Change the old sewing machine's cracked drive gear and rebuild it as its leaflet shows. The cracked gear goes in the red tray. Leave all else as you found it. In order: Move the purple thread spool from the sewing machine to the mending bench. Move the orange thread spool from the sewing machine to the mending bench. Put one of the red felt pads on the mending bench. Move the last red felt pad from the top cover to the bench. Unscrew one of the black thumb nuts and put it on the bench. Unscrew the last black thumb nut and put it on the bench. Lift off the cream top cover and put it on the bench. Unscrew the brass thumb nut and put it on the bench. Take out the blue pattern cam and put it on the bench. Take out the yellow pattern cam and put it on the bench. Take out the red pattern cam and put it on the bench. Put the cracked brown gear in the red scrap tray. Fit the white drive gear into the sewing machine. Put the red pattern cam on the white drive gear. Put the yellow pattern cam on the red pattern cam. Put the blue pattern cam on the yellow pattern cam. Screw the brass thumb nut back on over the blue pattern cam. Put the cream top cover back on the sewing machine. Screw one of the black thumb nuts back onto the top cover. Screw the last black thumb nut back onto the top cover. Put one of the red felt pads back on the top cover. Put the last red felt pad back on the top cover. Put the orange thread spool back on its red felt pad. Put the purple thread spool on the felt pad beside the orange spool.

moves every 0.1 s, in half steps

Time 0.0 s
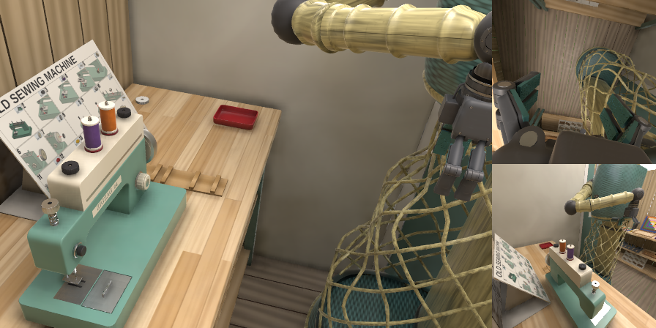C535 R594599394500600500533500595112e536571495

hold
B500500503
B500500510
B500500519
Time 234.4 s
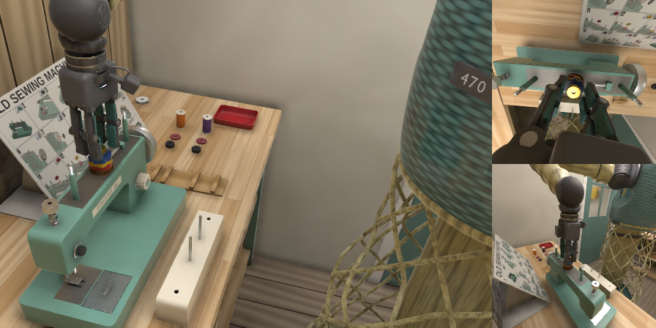C535 R443611415500600500549500587035e482499516

R500500500500598500500
R500500500500598500500
R501498498500596500500
R501498498500596500500
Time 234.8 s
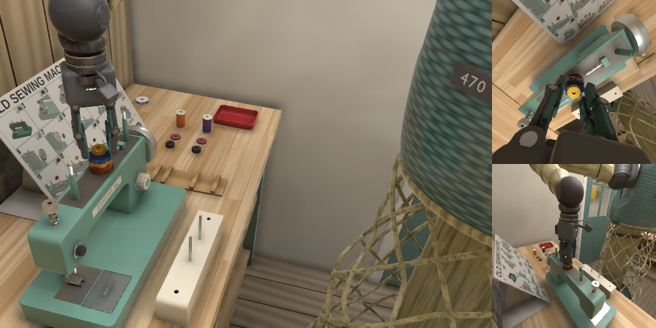C535 R443611415500600500595500530035e482500516

R501498498500598500500e502510505
R501498498499598502500
R502500501500598500500
R502500501500598500500
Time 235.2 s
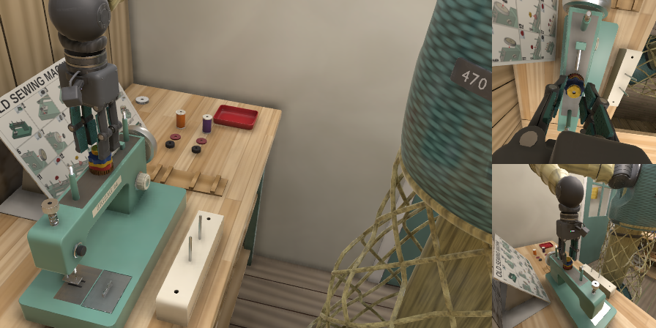C535 R443610416500600500590500456035e482501517

R503500499500598500500
R503500499500598500500
R501498498500598500500
R501498498500598500500e503508503
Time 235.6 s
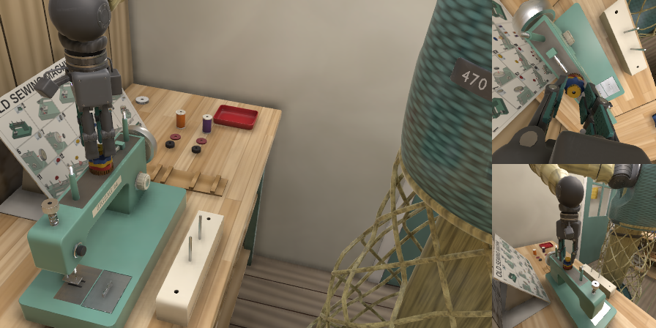C535 R443610415500600500536500407035e482502517

R500500500500598500500
R502500501500598500500
R501498498500598500500
R501498498500598500500
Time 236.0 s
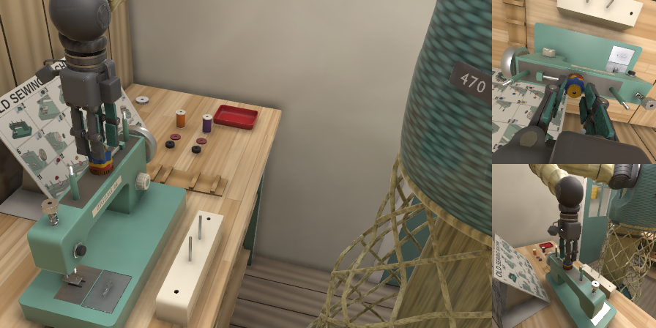C535 R443611416500600500462500408035e483503518

R501498498502596501500
R501498498502598501500
R501498498499598502500e503510503
R500498500499598502500
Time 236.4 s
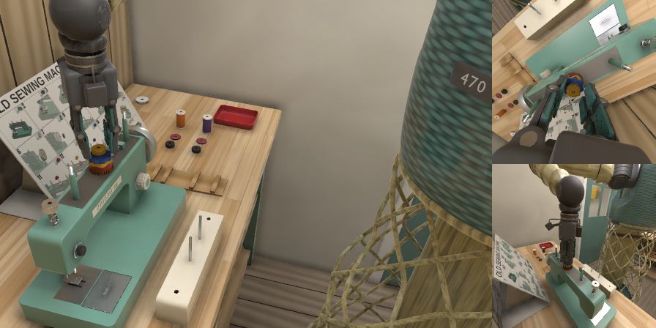C535 R443610416499600500409500459035e483504518

R502500501500596500500
R501500498500568500500
R501500498500528500500
hold
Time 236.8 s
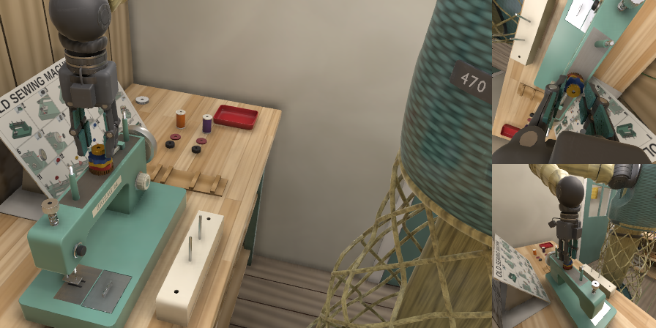C535 R443610416500600500400500498035e483505518

hold
hold
hold
R501502498
hold
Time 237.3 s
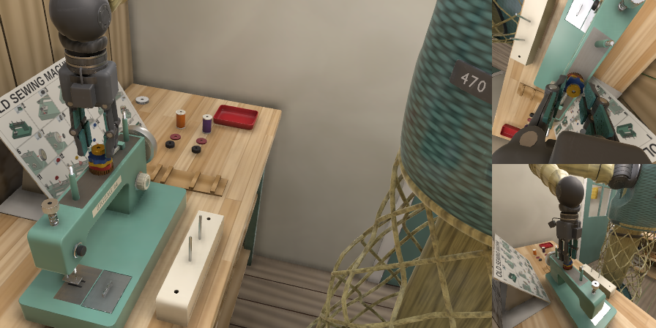C535 R443611416500600500400500498035e483505518

R501502498
hold
hold
hold
R502502501
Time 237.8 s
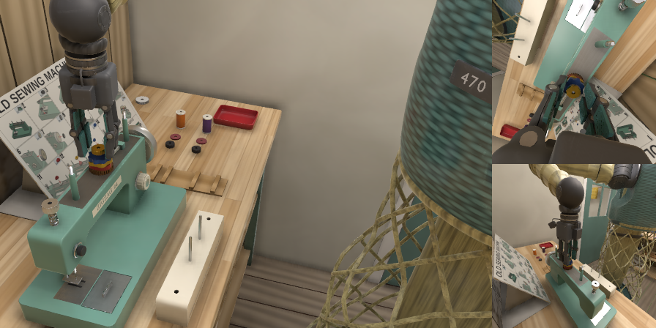C535 R443611415500600500400500498035e483504518

R503504499500500500477
hold
R501500498
hold
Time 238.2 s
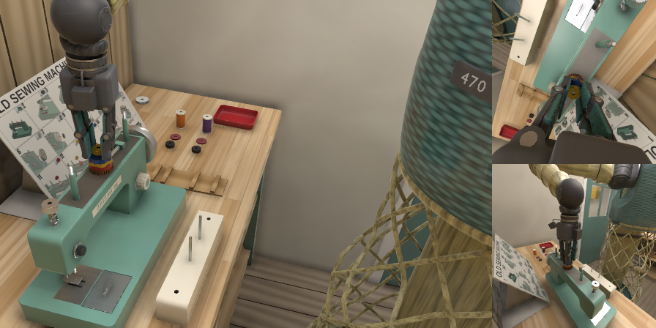C535 R444612415500600500400500498021e483505518

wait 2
R500496500
R500492500500494500500
R500492500500458500500
R501492498500420500500
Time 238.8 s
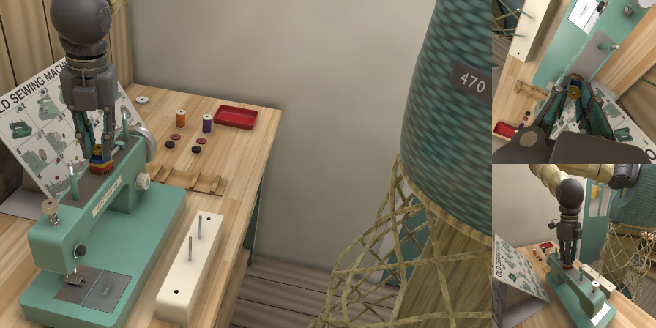C535 R443612415500600500401500484021e483504518

R501492498500404500500
R501492498500402500500
R501492498500402500500e501500503
R503494499500402500500
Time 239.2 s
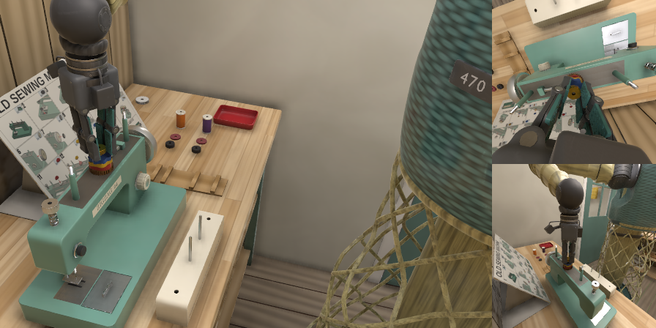C535 R443612415500600500438500422021e483504518

R503494499500402500500
R503492499502402501500
R503492499502402501500
R503494499500402500500
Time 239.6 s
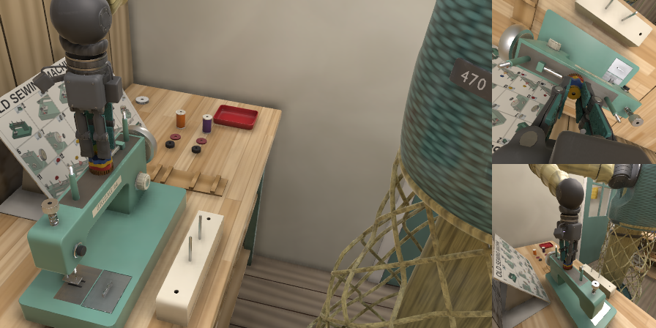C535 R443612415500600500509500400021e482503517

R503494499500402500500e502500501
R502494501502402501500
R502494501502402501500
R500494500502402501500
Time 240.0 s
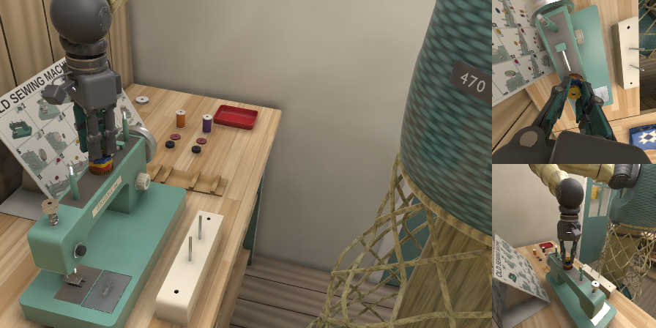C535 R443612415500600500575500433021e482502517

R500494500502402501500
R500494500502402501500e500498500
R500494500502402501500
R500494500502402501500
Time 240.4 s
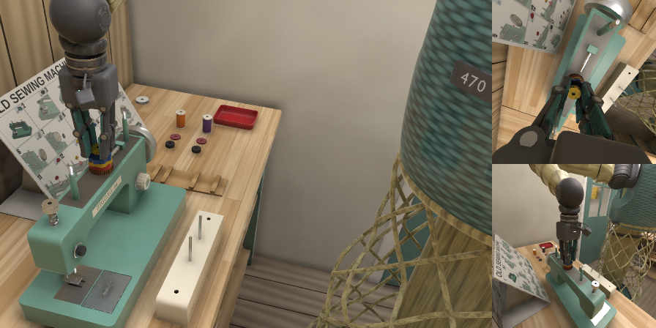C535 R443611415500600500600500502021e482501517

R503496499500402500500
R503500499500402500500
R503500499500402500500
R503498499500402500500e500500500
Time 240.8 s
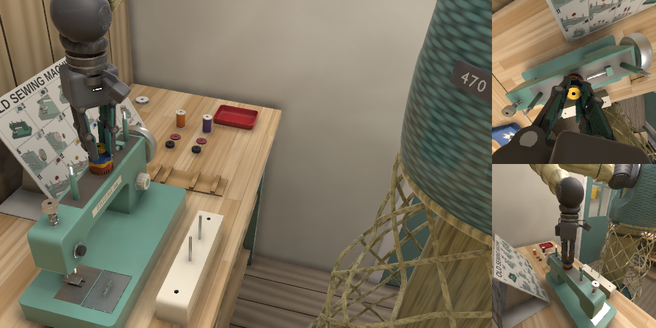C535 R444611415500600500571500570021e482500516

R501498498500402500500
R500500500502402501500
R500500500502402501500
R501498498500404500500e500500500
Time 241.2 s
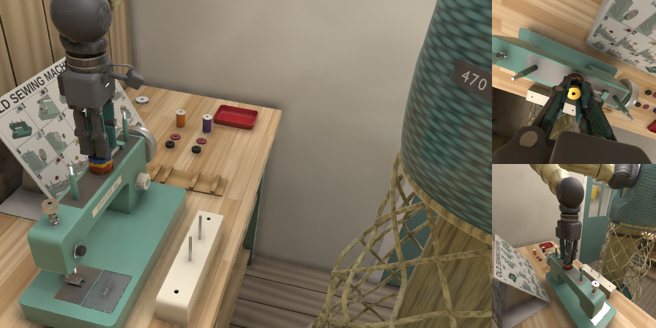C535 R444611415500600500503500600021e481499516

R501498498500402500500
R503500499500402500500
R501500498500404500500
R501500498500428500500
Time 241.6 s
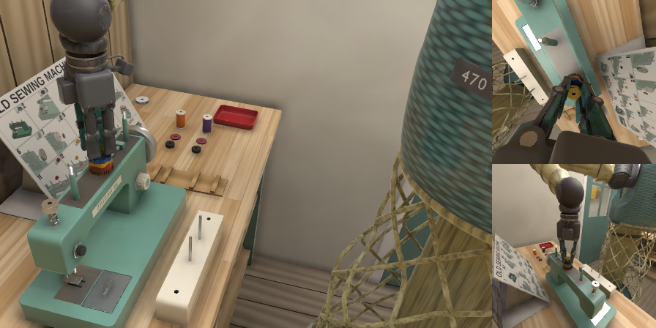C535 R444611415500600500434500575021e481498515

R500498500500468500500
hold
hold
R503498499
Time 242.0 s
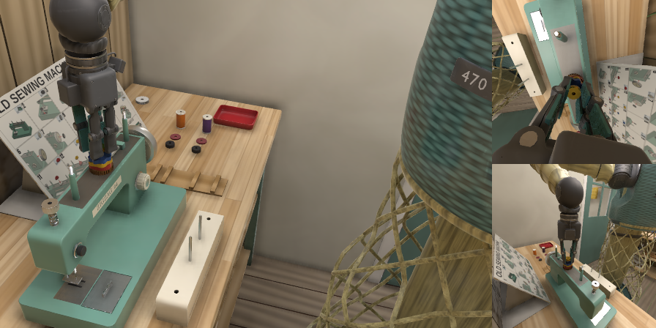C535 R443611415500600500424500565021e481497515

R503490499
R503482499
R503476499
R501472498
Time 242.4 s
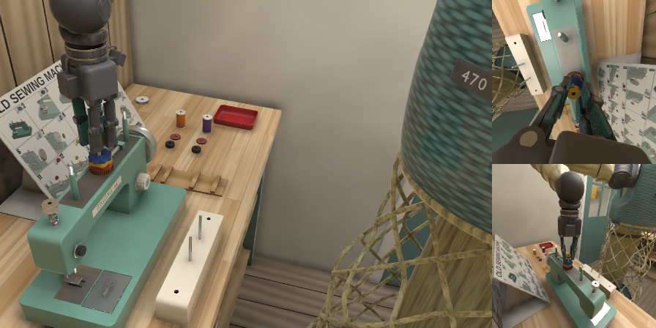C535 R444607415500600499424500565021e483497517

R501464498
R502460501502502501500
R508462512502510501500
R511468526501518498500
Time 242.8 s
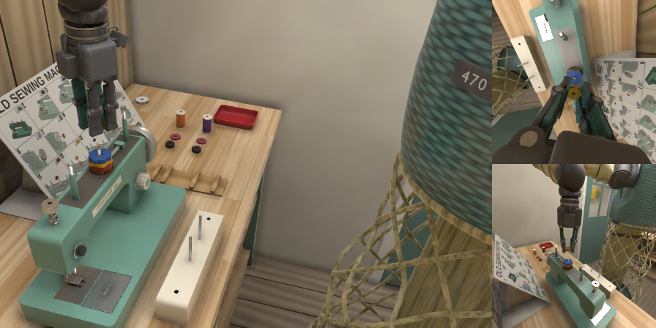C535 R445599417499600500428500569021e487498521

R514482540501526498500
R516494552500534500500
R515500555500536500500
R515500555502536501500
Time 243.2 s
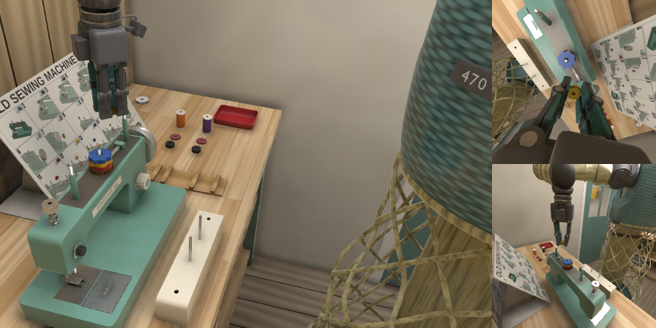C535 R448597429500600499447501585021e500511532

R517498556502536501500
R519498555502536501500
R519500555503536499500e571578528
R518502557503536499500
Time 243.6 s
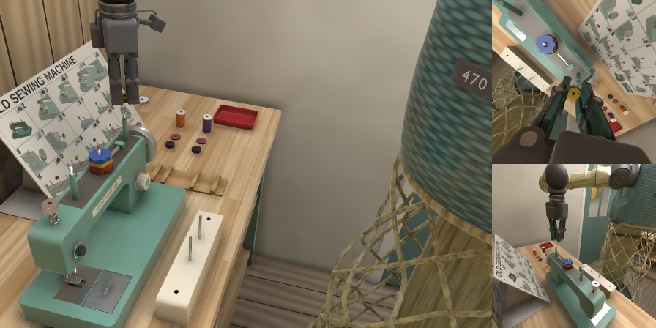C535 R451597441500600500473500596021e517531540

R518500557503538499500
R518498557502538501500
R518500557500536500500
R517500554500536500500
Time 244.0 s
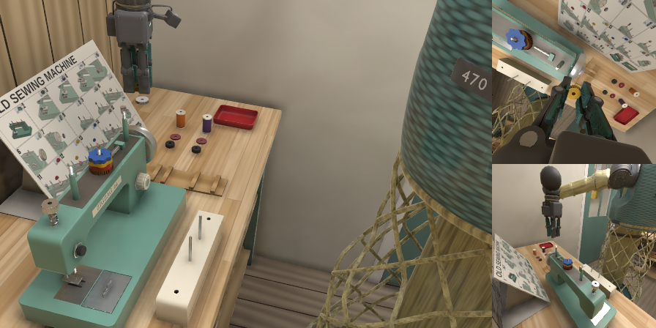C535 R455597454500600499501501600021e534547544

R518502552503536499500
R521504551503536499500
R523506550502536501500
R524510548502536501500
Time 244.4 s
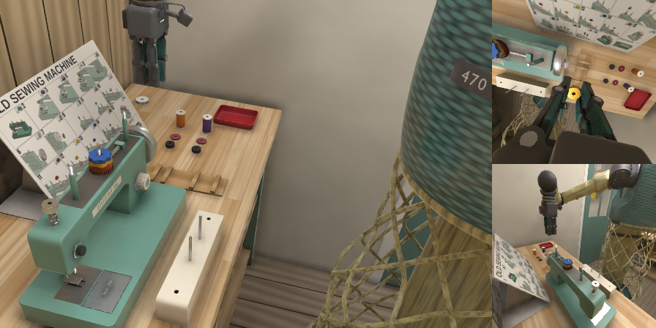C535 R460598466499600499528501596021e548557545

R526514549503536499500e558520501
R527518547503536499500e557496508
R529524546500536500500
R533530547500536500500
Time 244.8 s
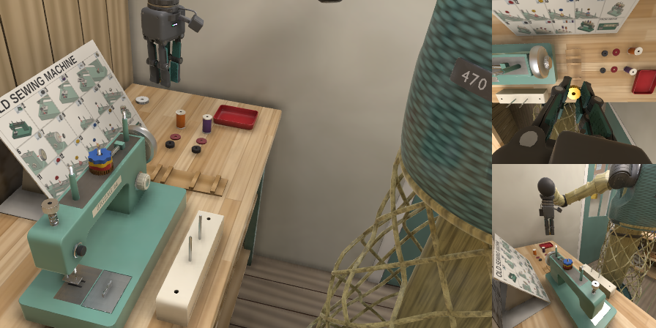C535 R466603477500600500554500584021e561560546

R537536547502536501500
R539538543502536501500
R541540538500534500500e569512493
R542542536500534500500e566486502
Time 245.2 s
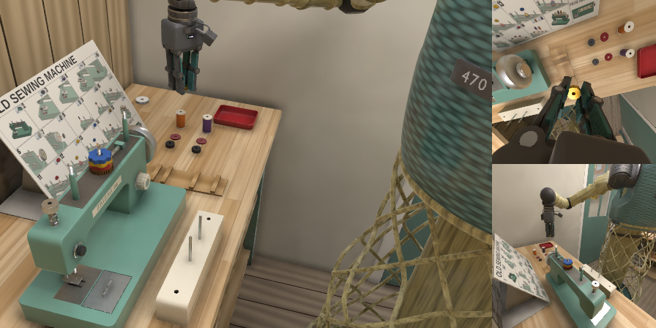C535 R474612486500600500575500567021e578565544

R543542538502536501500
R540542540500536500500e563484497
R538542539500536500500e555470502
R539544537500536500500e550462505
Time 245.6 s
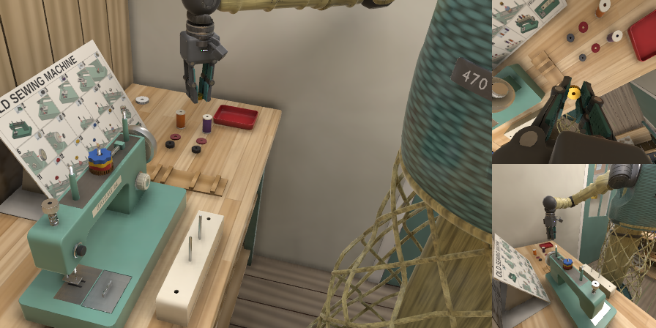C535 R483622495500600500590500543021e591560544

R541544538500536500500e546452508
R541542538500536500500e539440511
R541542538500536500500e532434511
R543542538500534500500e528434511
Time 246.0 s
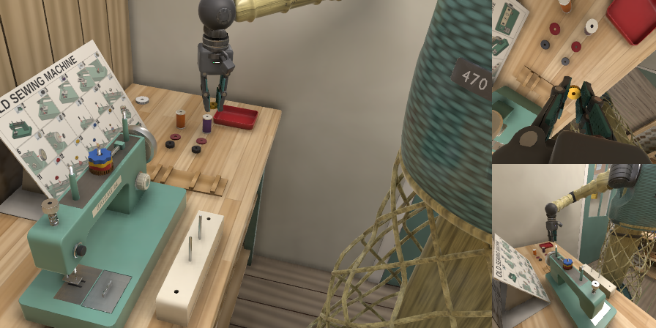C535 R492632504500600500599500517021e600548546

R542542540502536501500e524434510
R543544538502536501500e516436508
R540544535500536500500e505438509
R534546533500534500500e507466503
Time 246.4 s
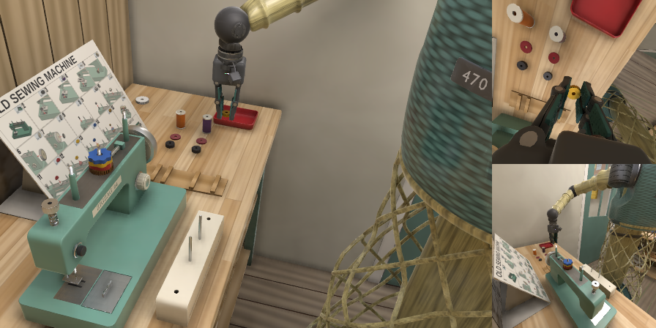C535 R501642513500600500599500489021e603534549

R526548527500526500500e504486501
R519550518500516500500e482480508
R512552509
R507552505500502500500
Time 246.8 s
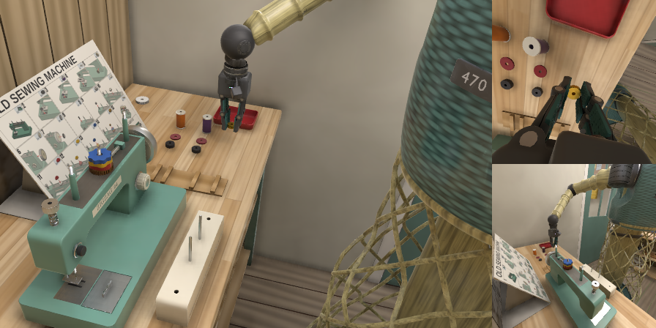C535 R504655516500600500598500479021e600531550

R503550499
R503550497
R503542499
R502530501
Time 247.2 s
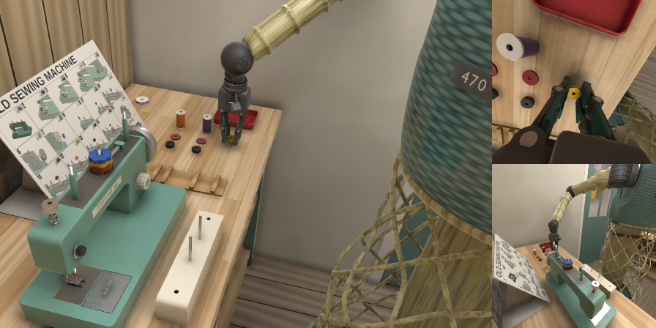C535 R505665517500600500598500478021e596536550

R501514498
hold
R500498500
hold
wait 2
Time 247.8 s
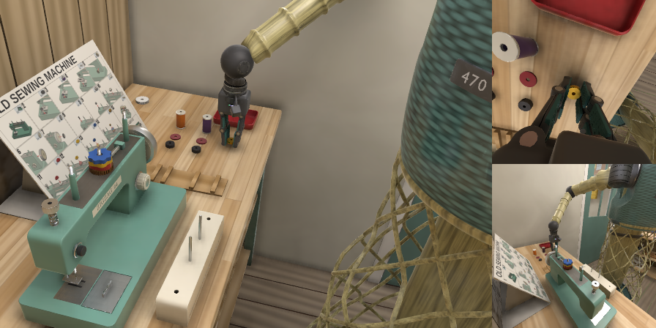C535 R505666517500600500598500478021e595537550

R500502500
R498506499
R498510499
R498510499
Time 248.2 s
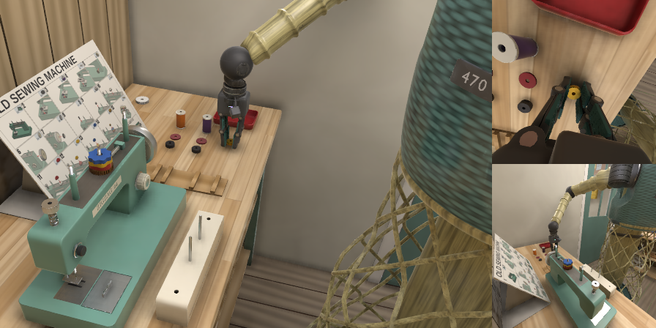C535 R504668517500600500598500478021e594537550

R500508500
R501506498
hold
hold
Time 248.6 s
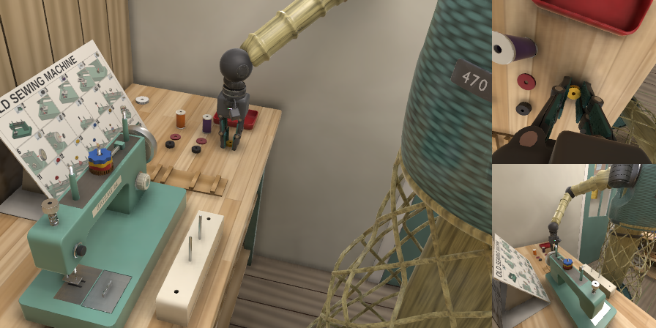C535 R504669517500600500598500478021e594538550

R500504500499500502517
hold
R501502498500500500500
hold
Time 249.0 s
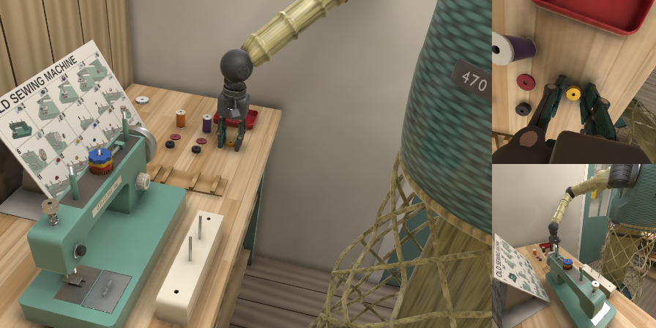C535 R504669517500600500598500478038e594538550

hold
hold
R500482500e512496498
R500464500
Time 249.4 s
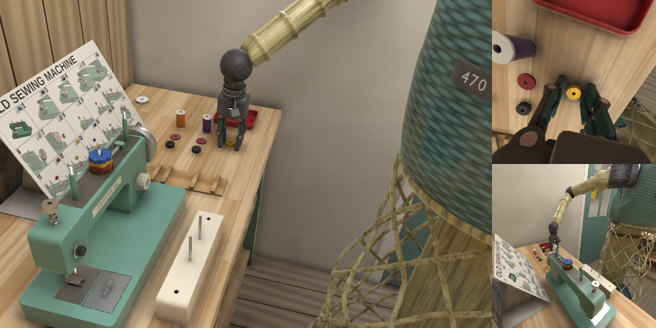C535 R504668517500600500598500478038e595538550

R503448499
R501438498
R497434497e522472500
R494432493500500500505
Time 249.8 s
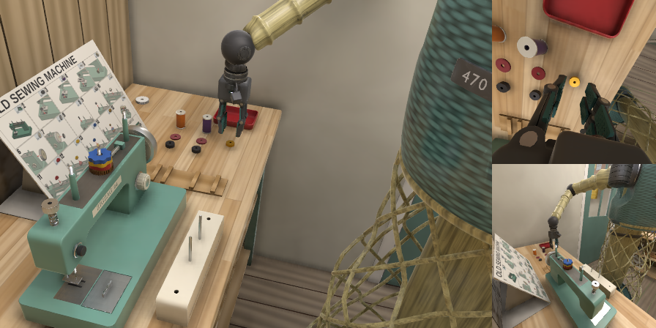C535 R504655517500600500598500478038e599531550

R486432486
R477436476500500500504
R462440461e476494506
R451440450501500498503
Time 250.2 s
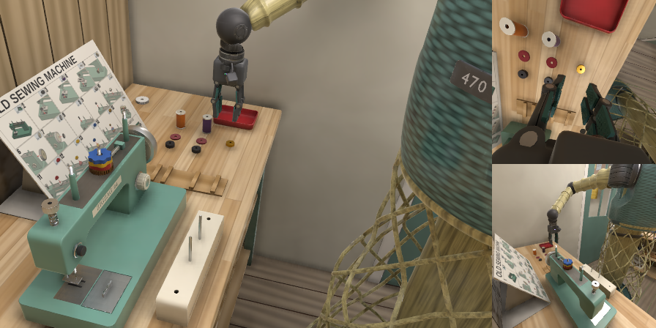C535 R499640511499600500598501478042e599527551

R445440444
R443438443500500500503
R441436442e441508507
R442438440500500500503
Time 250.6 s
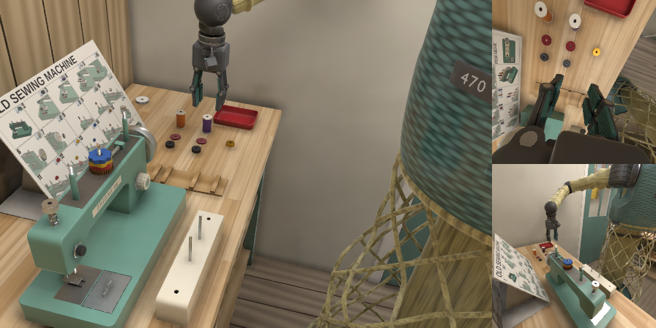C535 R487627499500600500598501478047e587527552

R441436442
R443438447500500500503
R444436446
R447438443500500500503
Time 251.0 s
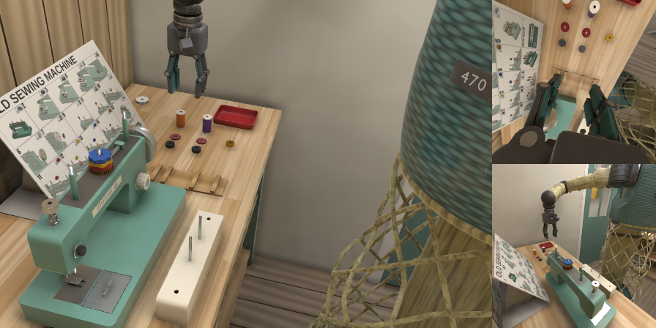C535 R474613487499600501598501478053e571528553

R448442436
R447448432
R450456426
R451464418
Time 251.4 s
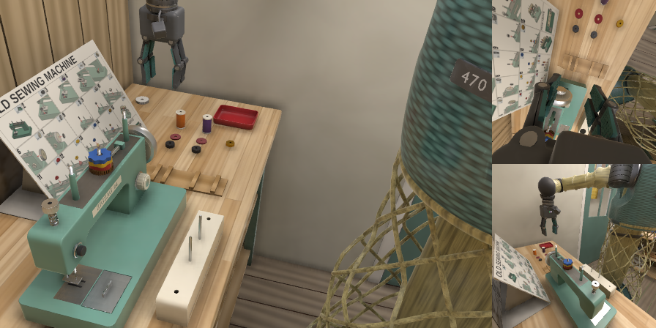C535 R463601472499600501598501478057e551527552

R457474412
R463482408498500499504
R469490404
R472498403
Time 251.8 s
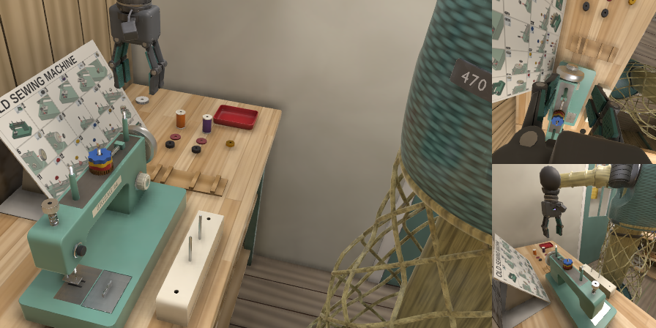C535 R454597452500600500598500478060e527523546

R472498403
R471496405499500502497
R475498406
R477502411
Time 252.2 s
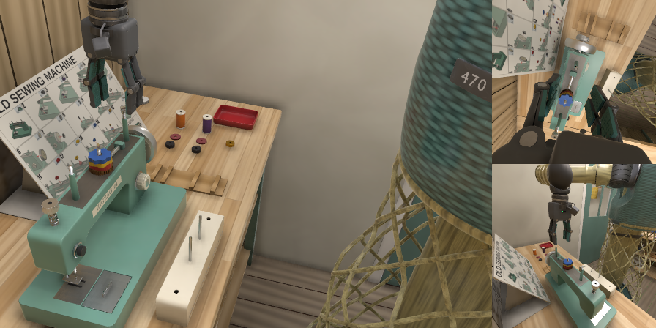C535 R448597431500600501598500478058e504517535

R479504423
R482508437
R486520458
R491532475
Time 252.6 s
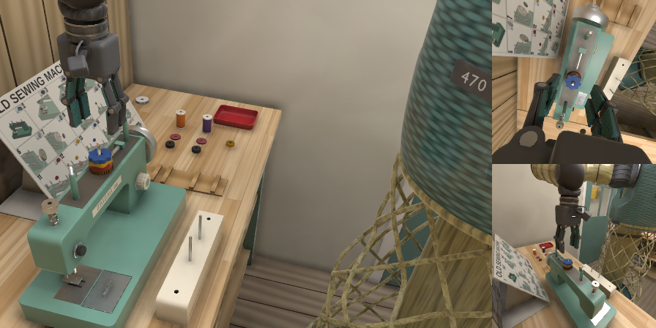C535 R444600417500600501598501478057e489513524

R497540490
R501540496
R500534500
R500526500
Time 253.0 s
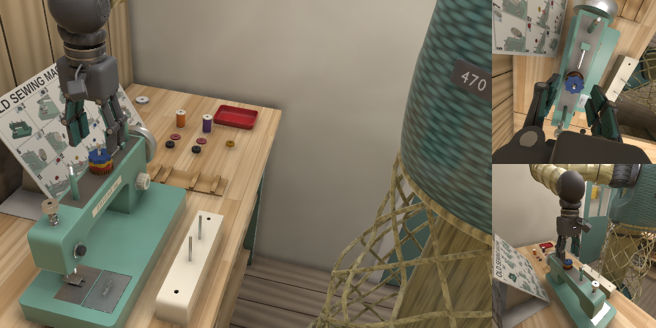C535 R443608415500600500598501478058e486514521

R500514500
hold
hold
R501504498500500500503
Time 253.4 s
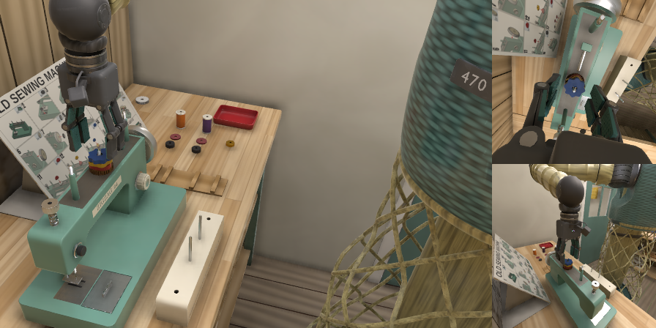C535 R443610415499600500598501478058e486514521

R501512498500500500503
R503514499500500500494
R503514499500500500493
R501514498
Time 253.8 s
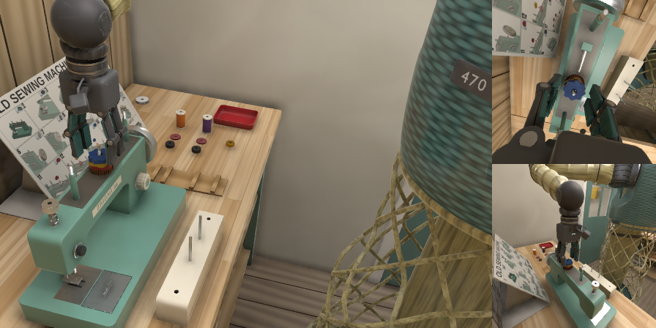C535 R443614415500600500598500478053e485515521

R500512500
hold
hold
hold
R501500498500500500479
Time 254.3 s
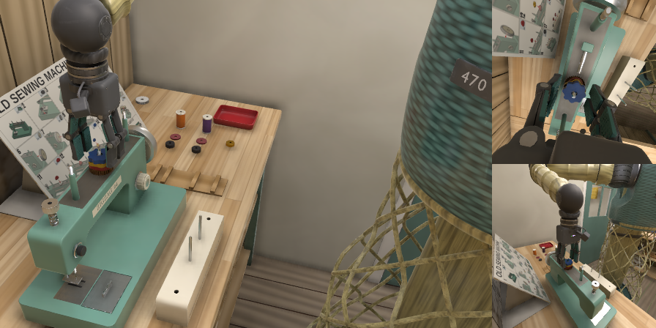C535 R443615415499600500598500478053e485515520

R501500498
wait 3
R501498498500500500494
hold
hold
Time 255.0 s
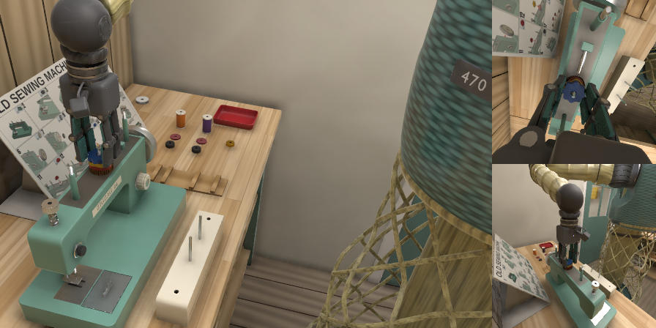C535 R443615415500600500598500478038e485515520

R500494500
R500488500
R501484498
R501484498
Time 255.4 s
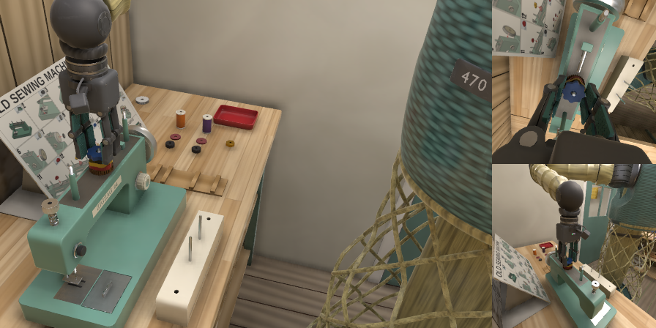C535 R443613415500600500598500478038e485515521

R501484498
R501484498
R500484500
R500486500
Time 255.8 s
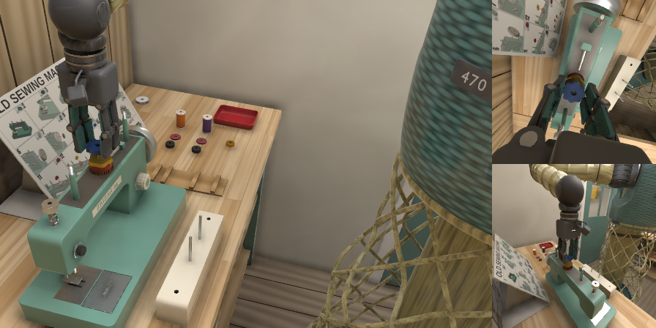C535 R443609415500600500598500478038e486514521

hold
hold
R501498498
hold
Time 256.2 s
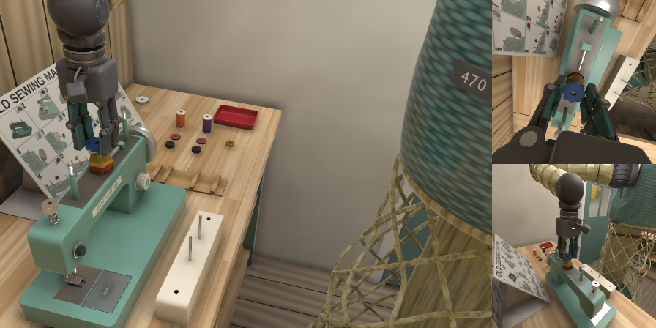C535 R443608415500600500598500478038e486514522

hold
hold
R502482501
R503464503
R507454514
